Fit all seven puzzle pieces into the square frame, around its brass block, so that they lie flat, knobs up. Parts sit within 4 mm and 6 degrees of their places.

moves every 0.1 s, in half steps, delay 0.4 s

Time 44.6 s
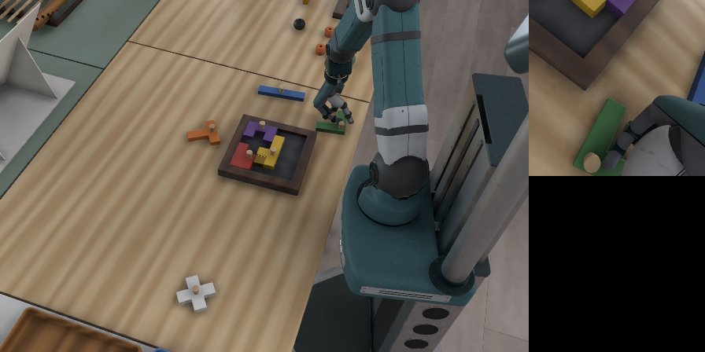C551 R556784530555580477426560531017t521508625i520540614m505540564e560653485

hold
R498490501
R496476501
R496462501t500501500
R498452499
R500454500
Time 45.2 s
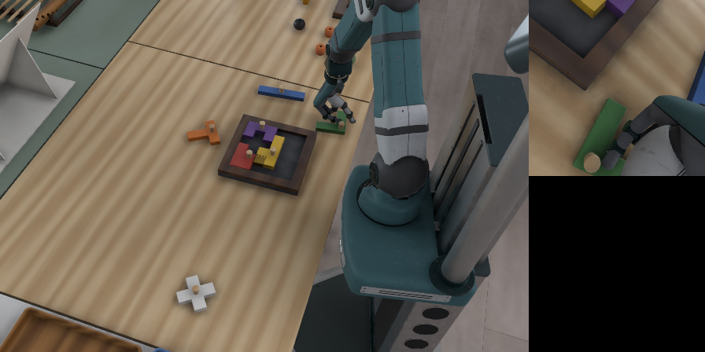C551 R556784530555580477426560531023t521503625i520541615m505540564e560653485

R502464501
R504484501
R504504499
R502518499
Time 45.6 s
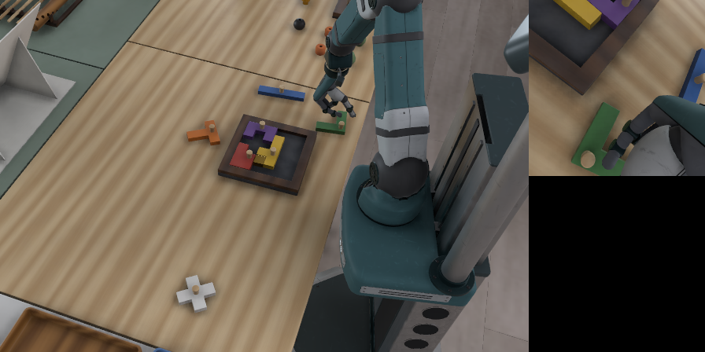C551 R555776530555580477426560531022t521504625i520541615m505540564e560650481

R502524499
R501522498
R500518500
hold
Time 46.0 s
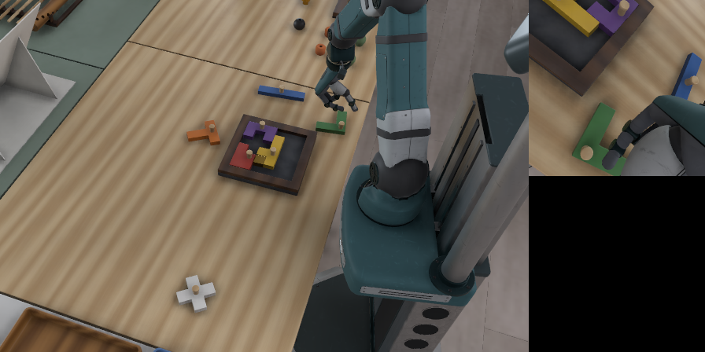C551 R556772530555580477426560531022t521504625i520541615m505540564e561648478

R500504500
hold
hold
R498500499500504500500
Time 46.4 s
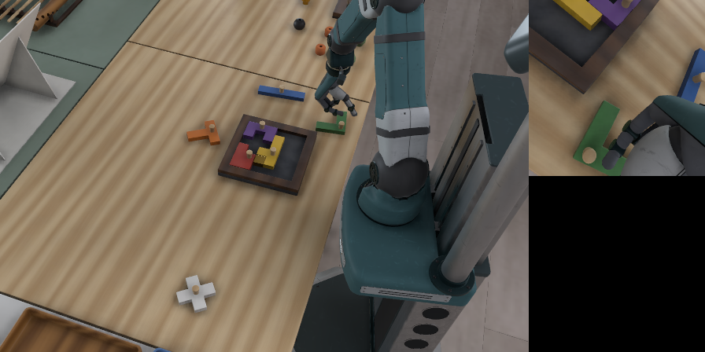C551 R556777530555580476426560531022t521504625i520541615m505540564e560650481

R494500498500506500500
R491500495500510500500
R489500495500514500500
R491498495500512500500
R495498496500508500500
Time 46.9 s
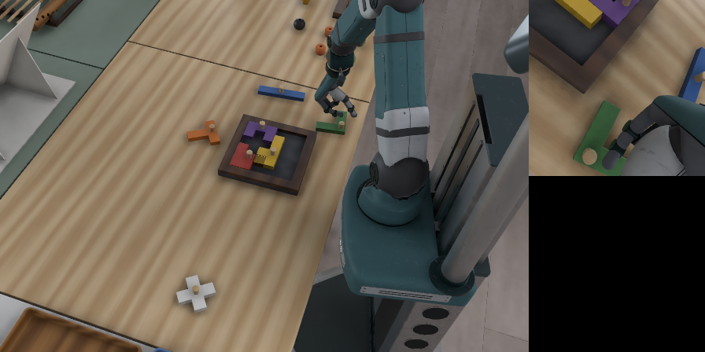C551 R556777530555580476427560532022t521504625i520541615m505540564e560650481

R497500497
hold
hold
hold
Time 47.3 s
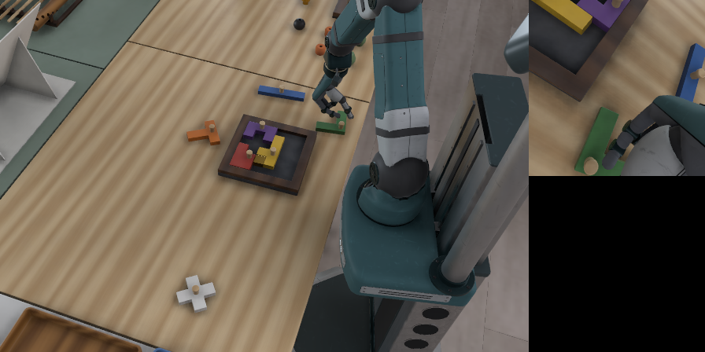C551 R554777529553580472430560537022t521504625i520541615m505540564e560650481

R500506500
R500512500
R498518501
R498522499
R500522500
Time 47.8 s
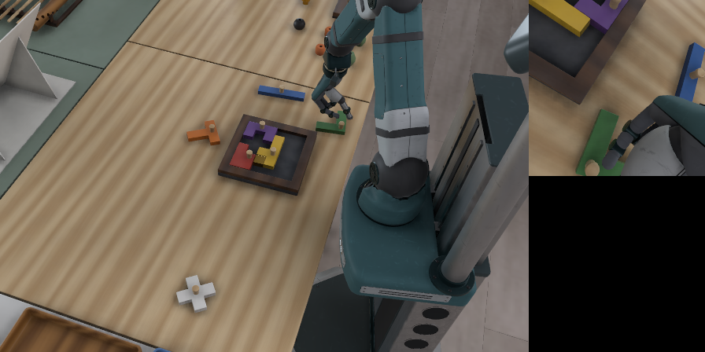C551 R554777529553580471430560539022t521504625i520541615m505540564e559650481

R502518501
R502512501
R502506499
hold
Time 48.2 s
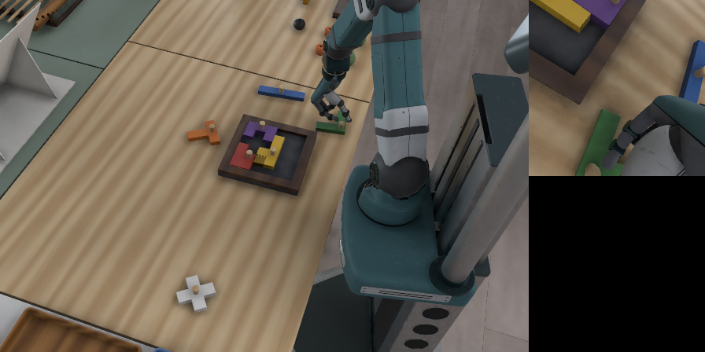C551 R553781529553580471430560539022t521504625i520541615m505540564e559652483

R501500498
hold
hold
Rt500511500i500498498
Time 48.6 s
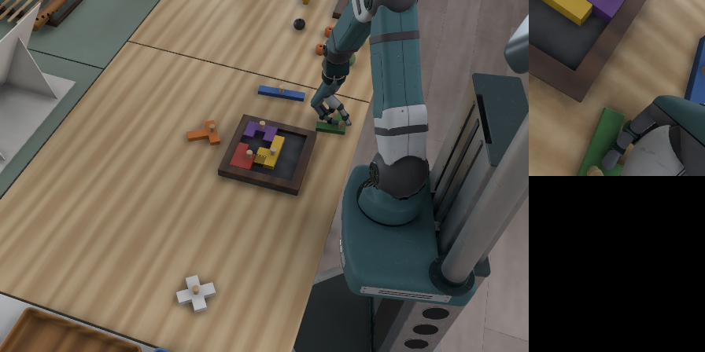C551 R554784529553580471430560539022t521504625i520541615m505540564e559653485

Rt500515500
Ri500498498
Ri500498498
Rt499510499
Rt499512499i500497497
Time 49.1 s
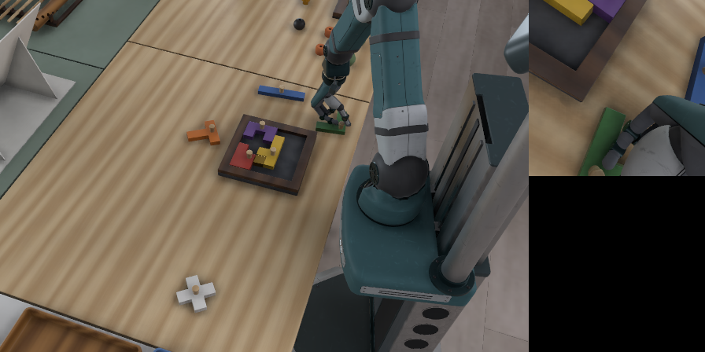C551 R554784529553580471430560539017t521509625i520540614m505540564e559653485

Rt500514498i500496496
Rt501513499i499494495
Rt503512499
Rt503511499
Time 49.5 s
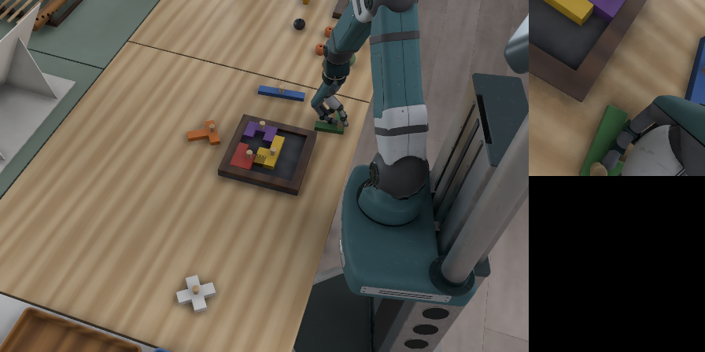C551 R554784528553580471430560539010t520515625i520540614m505540564e559653485

hold
hold
R500490500
R500476500
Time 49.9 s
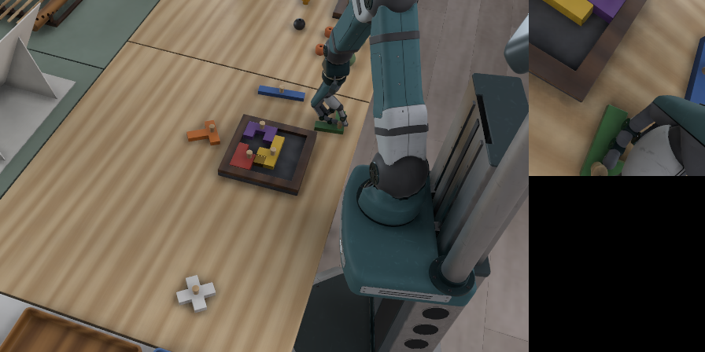C551 R554784529553580471430560539010t521516625i520540613m505540564e559653485

R500460500
R500446500
R494442492
R486446484500502500500
R467462468500504500500
R451478453500506500500
